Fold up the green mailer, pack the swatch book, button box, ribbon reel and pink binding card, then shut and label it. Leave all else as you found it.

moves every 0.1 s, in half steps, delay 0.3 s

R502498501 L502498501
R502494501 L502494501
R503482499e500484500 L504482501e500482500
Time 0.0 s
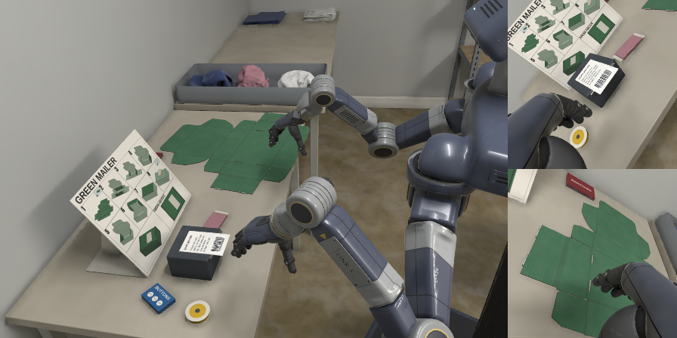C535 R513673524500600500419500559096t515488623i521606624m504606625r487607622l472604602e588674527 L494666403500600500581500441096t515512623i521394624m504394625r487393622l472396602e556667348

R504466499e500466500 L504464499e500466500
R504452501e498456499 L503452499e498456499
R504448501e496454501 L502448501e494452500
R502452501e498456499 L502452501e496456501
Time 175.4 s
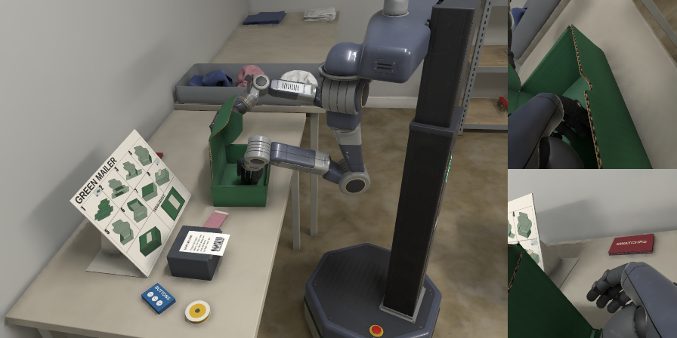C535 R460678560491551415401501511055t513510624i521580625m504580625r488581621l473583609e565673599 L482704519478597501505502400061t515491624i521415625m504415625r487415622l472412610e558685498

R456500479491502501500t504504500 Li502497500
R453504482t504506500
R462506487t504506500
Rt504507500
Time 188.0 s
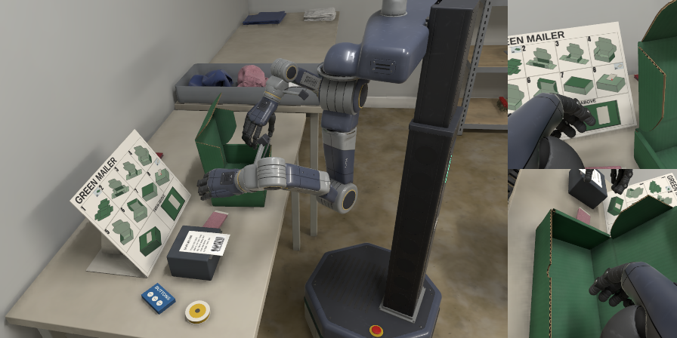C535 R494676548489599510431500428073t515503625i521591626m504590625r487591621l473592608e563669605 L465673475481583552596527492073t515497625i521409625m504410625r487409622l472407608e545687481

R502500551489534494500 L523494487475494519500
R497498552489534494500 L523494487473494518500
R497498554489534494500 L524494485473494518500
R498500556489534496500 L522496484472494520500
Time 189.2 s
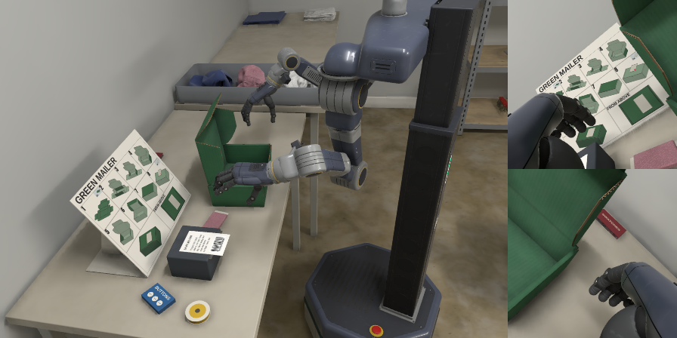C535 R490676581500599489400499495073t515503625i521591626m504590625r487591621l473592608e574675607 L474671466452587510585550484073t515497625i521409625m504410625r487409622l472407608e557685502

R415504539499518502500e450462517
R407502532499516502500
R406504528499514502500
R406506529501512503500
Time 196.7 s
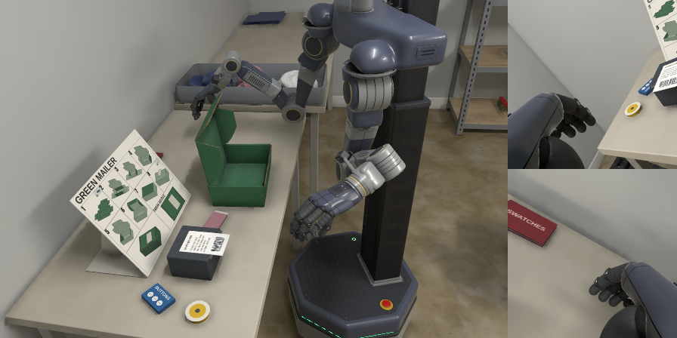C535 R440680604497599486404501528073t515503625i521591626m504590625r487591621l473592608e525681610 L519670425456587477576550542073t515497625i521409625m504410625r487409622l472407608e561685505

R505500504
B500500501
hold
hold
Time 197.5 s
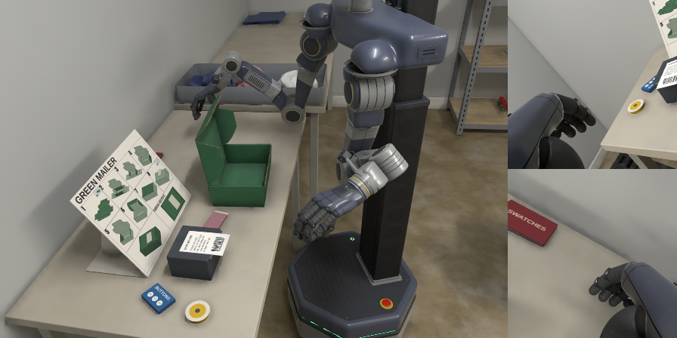C535 R440680604497599486404501528073t515503625i521591626m504590625r487591621l473592608e524682609 L521671424457587476575550543073t515497625i521409625m504410625r487409622l472407608e561685505

R420502450499496502500i500511498
R417504447499496502500r500506500l499507496
R420506448499496502500r500504500
R427504448499496502500
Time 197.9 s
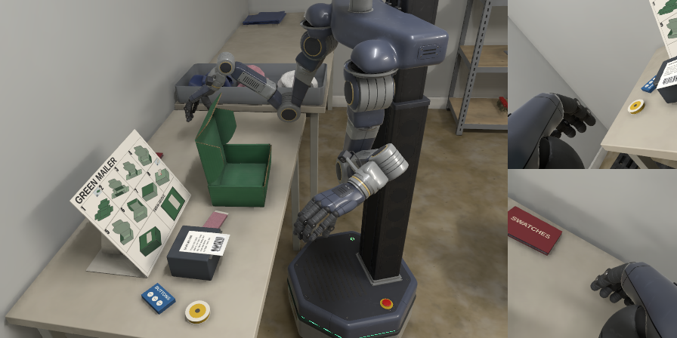C535 R430680597498599486403501526096t515491624i521603625m504603625r487602622l472600605e515677611 L521670424457587476575550543073t515497625i521409625m504410625r487409622l472407608e561685505

R428504444501496503500
R424504443
R422502444499496504500e441454480
R421500446499496504500
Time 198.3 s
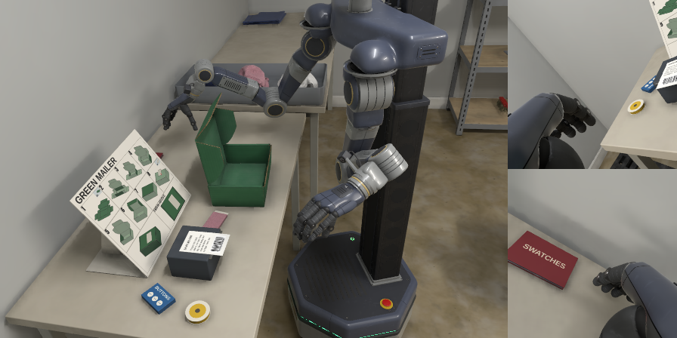C535 R412682586498599485403501522096t515488623i521606624m504607625r487607621l472601604e501670608 L520671424457587476575550543073t515497625i521409625m504410625r487409622l472407608e561685505

R420500448499496502500
R428500450499496502500
R458498469
R489498490
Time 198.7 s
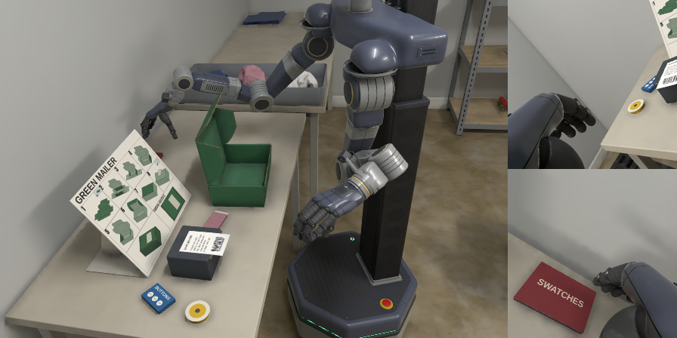C535 R394683573498599485402501519096t515488623i521606624m504607625r487607621l472601604e488659602 L520671424457587476575550543073t515497625i521409625m504410625r487409622l472407608e561685505

hold
hold
R501500503
hold
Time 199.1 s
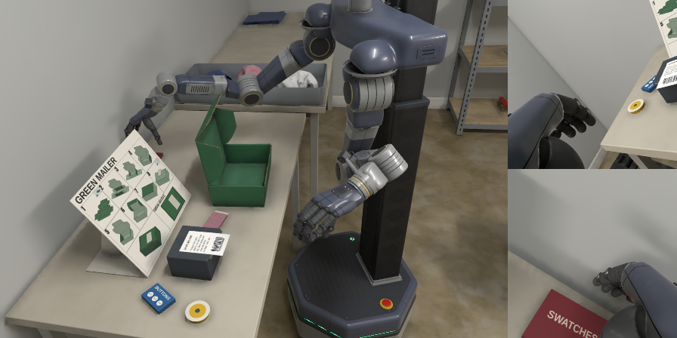C535 R386683567497599485402500518096t515488623i521606624m504607625r487607621l472601604e484654598 L521671424457587476575549543073t515497625i521409625m504410625r487409622l472407608e561685505

hold
hold
hold
hold
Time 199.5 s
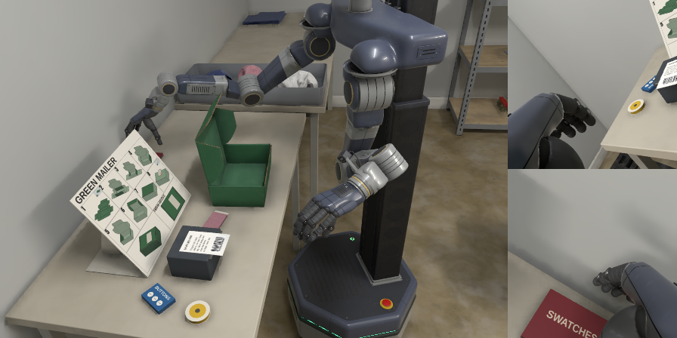C535 R386683568497599485402500518096t515488623i521606624m504607625r487607621l472602604e484654598 L521671424457587476575549543073t515497625i521409625m504410625r487409622l472407608e561685505

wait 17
R496538501
R489576502
R489582502
R493568502
R498552499
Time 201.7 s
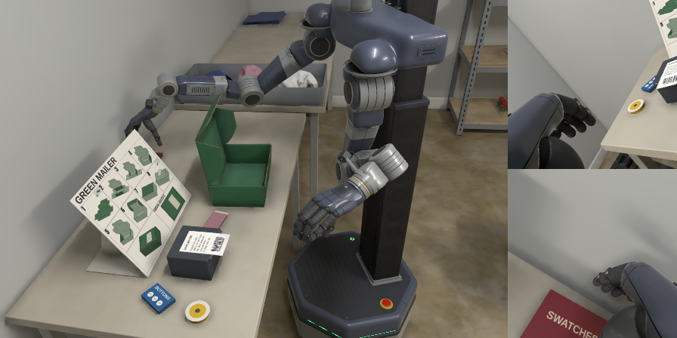C535 R385689568498599485402500518096t515488623i521606624m504607625r487607621l472603603e485656597 L521671424456587476575550543073t515497625i521409625m504410625r487409622l472407608e561685505

R502534501
R502516501
hold
hold
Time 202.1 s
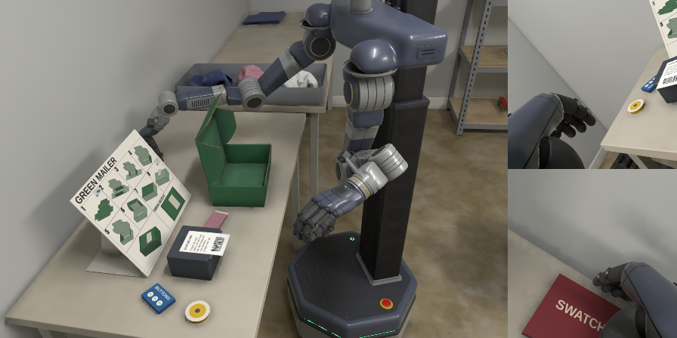C535 R383703568498599485402500518096t515488623i521606624m504607625r487607621l472603603e486657595 L520671424457587476575549543073t515497625i521409625m504410625r487409622l472407608e561685505

Rm501500500
Rt500504501i500497501m501497500r500498500l500498501
Rt500511502i500490502m500494501r500495500l500496502
Ri500491501r500495500l500495502
Rt500508500i500494500m500494500r500495500l500495502
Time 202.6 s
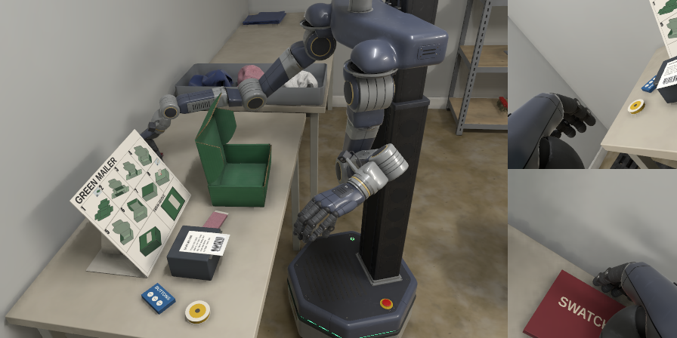C535 R383704568497599485402499518096t515488623i521605624m504606625r487607621l472602604e486657595 L521671424457587476575549543073t515497625i521409625m504410625r487409622l472407608e561685505

Rt500505500i500496500r500495500l500495502
Rt500499500i500499500m500494500r500495500l499494502
Rm500493500r500495500l499495501
Rm500493501r500495500l499497500
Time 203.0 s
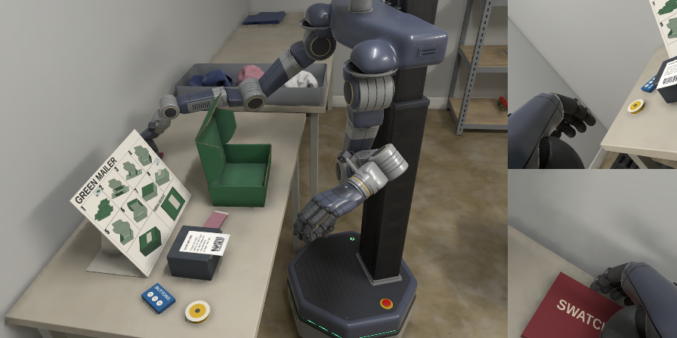C535 R383704568497599485402499518086t515499624i521597625m504602625r487600621l473592608e486657595 L521671424457587476575549543073t515497625i521409625m504410625r487409622l472407608e561685505

Rm500493501r500495500l499501499
Rm500494501r500499500l499503498
hold
Rm500494500r500501500
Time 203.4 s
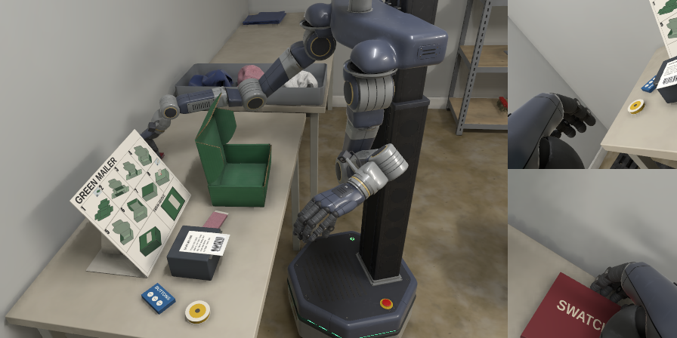C535 R383704568497599485402499518085t516496624i521596625m504597625r487594621l473582611e486657595 L521671424457587476575550543073t515497625i521409625m504410625r487409622l472407608e561685505

R504490499l499508498
R504472499t499502500i500499500m500499500r500499500
R511444498t500512501i500494500m500499500r500498500
R527424496t500521501i500490501m500497500r500497500e504502520
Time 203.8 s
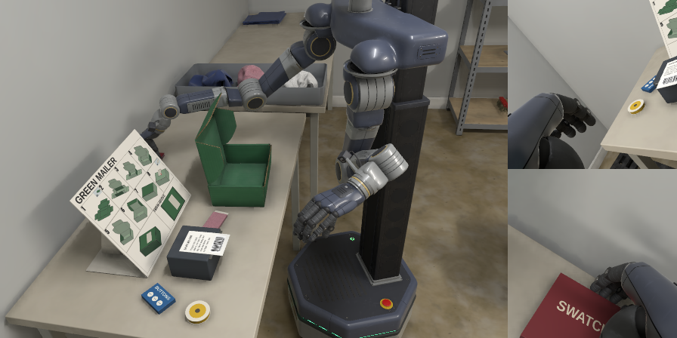C535 R384704568497599485402500518084t516496624i521596625m504593625r487595621l473584611e486657595 L520671424457587476575549543073t515497625i521409625m504410625r487409622l472407608e561685505

R543426510500498500500t501524501i500489501m500493500r500496500
R552438528500496500500i500489501
R554454546500494500500t500523500i500487501m500491500r500495501l500499500
R558468560501490498500
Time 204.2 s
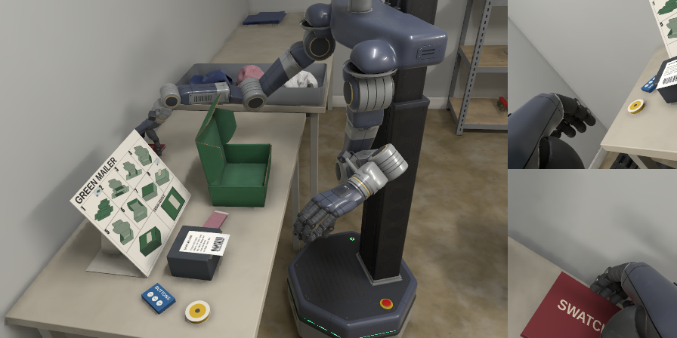C535 R390688569497599485402499517080t516499625i521594625m504594625r487594621l472590609e488659600 L521671424457587476575549543073t515497625i521409625m504410625r487409622l472407608e561685505

R559476568499488497500l500499500
R557480574498490499500r501497500
R559480577500490500500
R559480575501488498500
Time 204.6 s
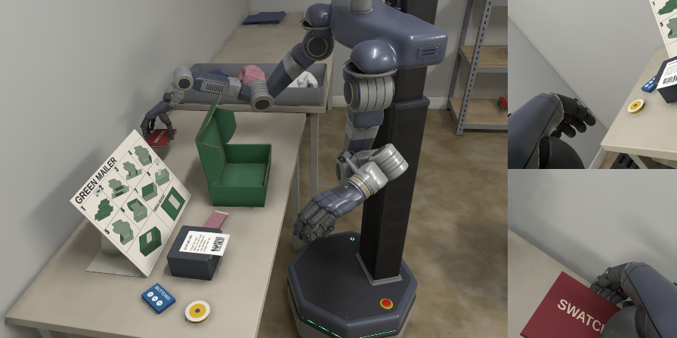C535 R403682583498599485401499511080t516499624i521593625m504593625r487593622l473589609e496665608 L520671424457587476575549543073t515497625i521409625m504410625r487409622l472407608e561685505

R542486552
R518494521501496498500
hold
hold
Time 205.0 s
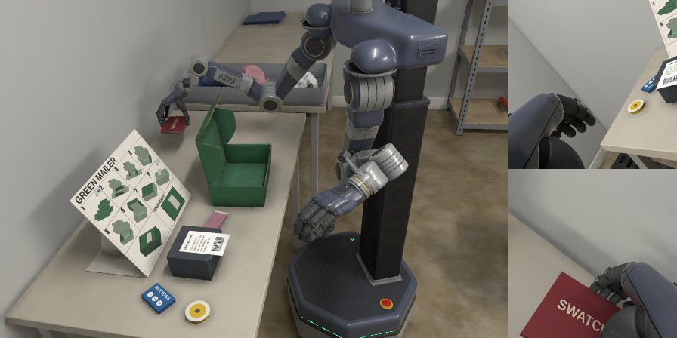C535 R412678595499599485400499505080t516499624i521593625m504593625r488593622l473589609e504670614 L521670424456587476575550543073t515497625i521409625m504410625r487409622l472407608e561685505

hold
R502496501
B499501498
B493507490
